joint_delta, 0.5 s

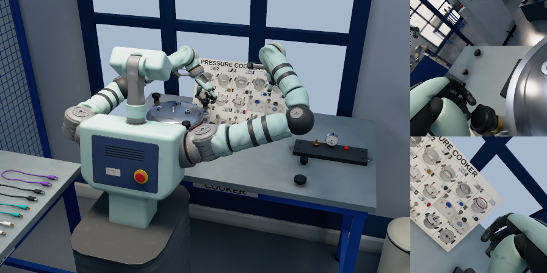R joints 105 107 -62 111 125 -96 65, 473 -378 1141, 0 0 -100, 100 -5 0, 28, tips 13 11 90, 13 67 91, 5 36 62. L joints 100 20 -49 65 135 -101 -11, 508 -110 1030, 1 0 -100, 31 95 0, 28, tips 14 -11 90, 13 -68 92, 5 -36 62. Torso joints 179. Base. Camera -1154 -607 1924, 82 25 -52, 28 -96 -1

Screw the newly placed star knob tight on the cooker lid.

R500500500500500500500499t500500500i500500500m500500500 L500501500503501500502492t500495500i501505500m500500500 B500500500
